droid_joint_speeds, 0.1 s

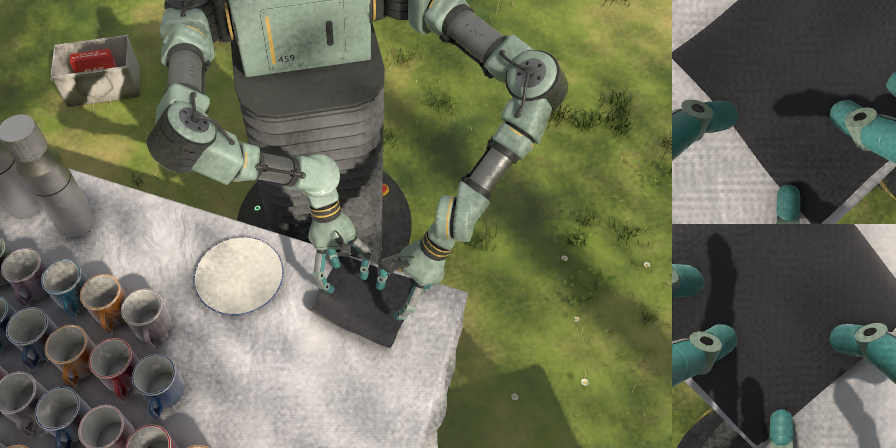R joints 101 7 -129 111 -143 64 30, 490 6 37, 42 11 -90, -23 -95 -22, 74, tips 0 -43 146, 37 21 147, -44 23 147. L joints 96 32 -126 89 -77 37 -101, 562 110 37, 14 -45 -88, -70 -68 23, 73, tips 0 43 147, 37 -21 147, -44 -21 147. Torso joints 275. Camera 1194 -54 1278, -56 4 -83, 15 99 -5

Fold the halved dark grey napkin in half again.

[0.00, 0.00, 0.00, -0.04, 0.02, -0.02, -0.03, 0.48, 0.000, 0.000, 0.000, 0.000, 0.000, 0.000, 0.000, 0.000, 0.000, -0.02, -0.01, 0.02, -0.04, 0.02, 0.02, -0.04, 0.48, 0.000, 0.000, 0.000, 0.000, 0.000, 0.000, 0.014, -0.003, 0.001, 0.000]
